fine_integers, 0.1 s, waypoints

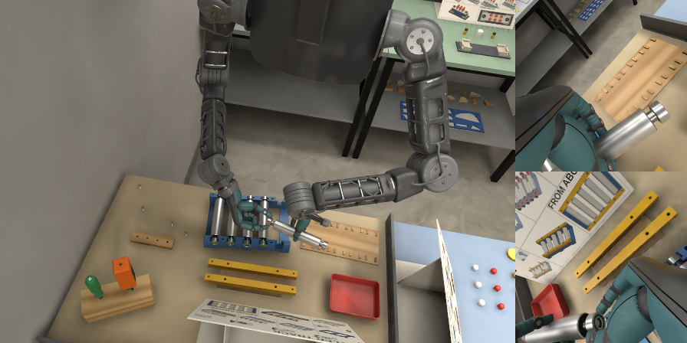R 329 -2 166, -15 96 -22, 60 -9 -80, 12, tips 15 27 124, 15 64 126, 7 45 66, -10 42 59. L 337 101 167, 29 -5 -95, 94 -14 30, 26, tips 15 -26 124, 21 -67 125, 4 -67 126, -13 -67 121. Base. Camera 981 113 1211, -61 -15 -78, -30 95 6
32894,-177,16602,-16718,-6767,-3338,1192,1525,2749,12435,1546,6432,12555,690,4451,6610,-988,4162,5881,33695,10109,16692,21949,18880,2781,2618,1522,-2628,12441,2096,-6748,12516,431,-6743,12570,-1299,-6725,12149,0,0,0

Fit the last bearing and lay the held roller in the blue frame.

32904,-252,16630,-16724,-6762,-3340,0,1603,3189,12312,1611,5903,12437,687,4457,6631,-991,4185,5801,33703,10110,16773,21881,18958,2804,1193,1560,-4816,11742,2017,-5561,12191,400,-6017,12337,-1264,-6374,12088,-1,0,5
